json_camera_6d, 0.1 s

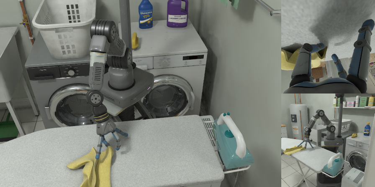R -116 228 1195, 31 92 22, 75 -9 -66, 32, tips 0 -23 123, 94 0 111, 0 23 123, -92 0 112. Camera 1816, -3 -79 -61
{"arm": {"position": [-0.116, 0.228, 1.195], "rotation": [0.586, -0.370, 0.721, 0.749, -0.092, -0.656], "gripper": 0.032, "thumb": [0.000, -0.023, 0.123], "index": [0.094, 0.000, 0.111], "middle": [0.000, 0.023, 0.123], "ring": [-0.092, 0.000, 0.112]}}

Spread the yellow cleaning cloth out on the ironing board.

{"arm": {"position": [-0.115, 0.236, 1.184], "rotation": [0.586, -0.369, 0.721, 0.749, -0.093, -0.656], "gripper": 0.032, "thumb": [0.000, -0.023, 0.123], "index": [0.096, 0.000, 0.109], "middle": [0.000, 0.022, 0.124], "ring": [-0.095, 0.000, 0.109]}}
